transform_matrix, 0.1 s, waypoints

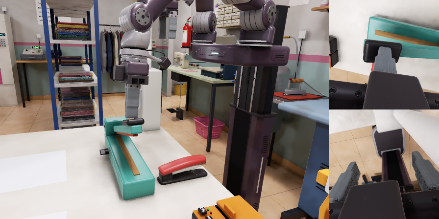R 350 17 397, 0 0 -100, 0 -100 0, 94. L 582 380 198, 9 13 -99, 1 -99 -12, 0. Camera 708 915 365, -36 -89 -28, -93 36 3
right matrix: 1.000 0.000 -0.001 0.350 0.000 -1.000 -0.002 0.017 -0.001 0.002 -1.000 0.397; gripper: 0.094
left matrix: 0.996 0.011 0.087 0.582 0.000 -0.992 0.125 0.380 0.088 -0.125 -0.988 0.198; gripper: 0.000

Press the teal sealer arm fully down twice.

right matrix: 1.000 0.000 -0.001 0.350 0.000 -1.000 -0.001 0.017 -0.001 0.001 -1.000 0.397
left matrix: 0.996 0.011 0.089 0.583 -0.001 -0.992 0.127 0.387 0.090 -0.126 -0.988 0.181
